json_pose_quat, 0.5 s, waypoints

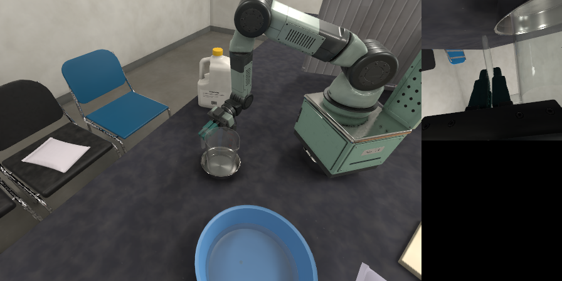R 478 -132 110, 82 48 -31, -50 86 3, 9. Camera 593 459 651, -17 -71 -69, -97 23 0
{"arm": {"position": [0.478, -0.132, 0.110], "rotation": [0.563, -0.203, 0.784, 0.163], "gripper": 0.009}}

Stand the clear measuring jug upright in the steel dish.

{"arm": {"position": [0.478, -0.132, 0.109], "rotation": [0.562, -0.206, 0.785, 0.158], "gripper": 0.032}}
